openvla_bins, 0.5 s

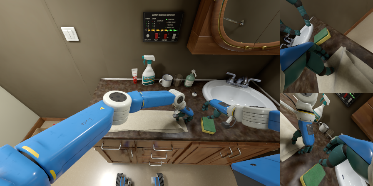R 377 111 594, -3 56 83, -16 -82 55, 32, tips 15 23 125, 21 71 125, 4 70 126. L 274 175 688, -7 70 71, -100 -7 -4, 40, tips 15 -19 124, 21 -74 125, 4 -75 125. Base. Head 0 46. Camera 1452, 0 -70 -72

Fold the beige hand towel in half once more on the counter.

128 128 128 128 128 128 86 128 128 128 128 128 128 128 128 128 128 129 129 129 120 135 106 128 128 128 128 129 129 128 128 128 128 128 128 128 128
